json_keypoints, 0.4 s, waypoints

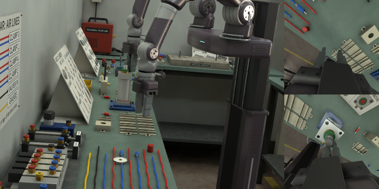R 406 -138 184, 0 0 -100, 57 -82 0, 12. L 473 339 111, 0 0 -100, 34 -94 0, 39. Base. Camera 930 1868 543, -27 -93 -22, -96 26 9
{"right": {"points": [406.0, -138.1, 304.0, 396.7, -125.5, 184.0, 414.7, -151.4, 184.0]}, "left": {"points": [472.7, 339.2, 230.8, 482.7, 311.2, 110.8, 462.7, 366.4, 110.7]}, "base": [0.0, 0.0, 0.000]}

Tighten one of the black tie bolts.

{"right": {"points": [404.2, -136.1, 303.3, 401.8, -126.9, 183.2, 407.1, -146.2, 183.3]}, "left": {"points": [473.0, 339.0, 230.8, 483.0, 311.0, 110.9, 463.0, 366.2, 110.7]}}
